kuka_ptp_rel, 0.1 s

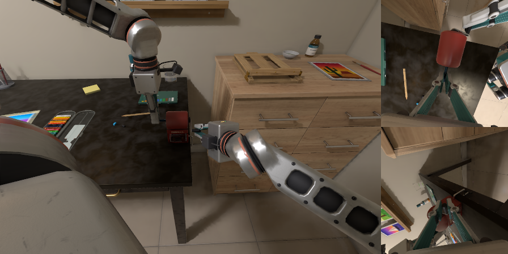R joints 98 -5 -85 91 -156 50 -52, 579 323 66, 34 81 -48, -36 -36 -86, 15. L joints 16 135 -2 120 -73 68 139, 498 457 96, 0 0 -100, -71 -70 0, 6. Torso joints 118. Camera 247 58 447, 56 51 -65, 68 -73 0

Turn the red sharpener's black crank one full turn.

R: PTP_REL {A1 0.98, A2 -0.05, A3 0.48, A4 0.31, A5 0.76, A6 0.68, A7 -0.17}
R: GRIP(11.3)
L: GRIP(0.1)
